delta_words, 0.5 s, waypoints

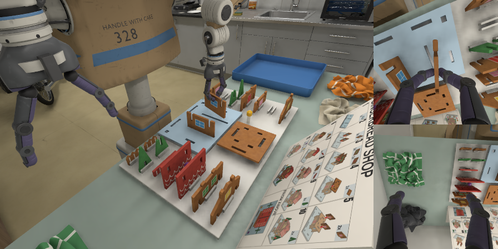R -202 202 262, 0 100 0, 62 0 79, 126, tips 0 -74 146, 0 74 147. L 84 409 695, 1 100 1, 83 -1 56, 2, tips 0 11 144, 0 -7 144. Base. Camera 528, -4 61 79, 100 7 0

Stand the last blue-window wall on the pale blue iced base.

R right 0 L left 2 down 6 near 19 ccw 16 close 2t500481490i500527484
